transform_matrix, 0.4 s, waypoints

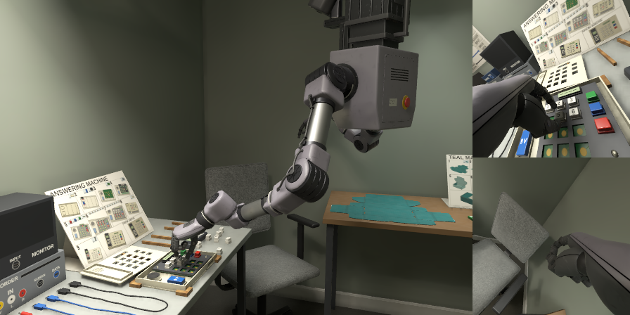R 592 -425 369, 0 0 -100, 100 0 0, 0, tips 33 78 94, 26 110 121, 5 40 64, -11 37 59, -27 36 54. L 344 569 56, 14 8 -99, -63 -76 -15, 11, tips 15 -29 125, 22 -65 126, 5 -44 74, -11 -40 66, -27 -38 59. Base. Camera -631 1177 543, 75 -65 -14, -66 -75 -1
right matrix: 0.001 1.000 0.001 0.592 1.000 -0.001 0.002 -0.425 0.002 0.001 -1.000 0.369; gripper: 0.000; thumb: 0.033 0.078 0.094; index: 0.026 0.110 0.121; middle: 0.005 0.040 0.064; ring: -0.011 0.037 0.059; little: -0.027 0.036 0.054
left matrix: 0.764 -0.629 0.144 0.344 -0.642 -0.762 0.082 0.569 0.058 -0.155 -0.986 0.056; gripper: 0.011; thumb: 0.015 -0.029 0.125; index: 0.022 -0.065 0.126; middle: 0.005 -0.044 0.074; ring: -0.011 -0.040 0.066; little: -0.027 -0.038 0.059
base: 0.000 0.000 0.000

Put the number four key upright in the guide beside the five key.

right matrix: 0.001 1.000 0.001 0.592 1.000 -0.001 0.001 -0.425 0.001 0.001 -1.000 0.369; index: 0.027 0.110 0.121
left matrix: 0.754 -0.643 0.137 0.351 -0.655 -0.752 0.074 0.561 0.056 -0.146 -0.988 0.064; gripper: 0.012; thumb: 0.015 -0.027 0.125; index: 0.022 -0.066 0.126; ring: -0.011 -0.040 0.065
